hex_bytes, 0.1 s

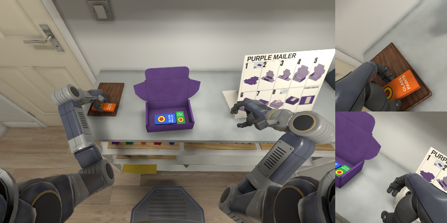R 281 481 302, -19 97 15, -11 -17 98, 42, tips 15 18 124, 24 75 126, 7 75 126, -10 41 66, -21 39 60. L -336 585 441, 0 100 0, -6 0 -100, 40, tips 15 -20 124, 24 -74 125, 7 -75 125, -10 -40 60, -21 -39 55. Base. Head 0 55. Camera 1415, 0 82 57, 100 0 0

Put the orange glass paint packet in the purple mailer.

8008008008008008009088008008008008008008008008008008008008008008007F580675A800800800BC4800800800800800800800800800800800800800800800800800800800800
